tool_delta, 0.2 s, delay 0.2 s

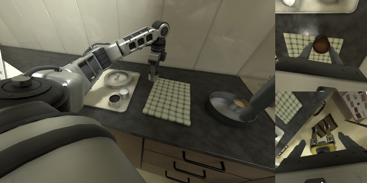R 204 124 46, 0 100 0, 70 0 -72, 110. L 95 318 503, 0 100 -1, 45 1 89, 57. Base. Head 46 43. Camera 1305, 0 68 73, 100 0 0

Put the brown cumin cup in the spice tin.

R500500500 L460540500499500489497 B500500500
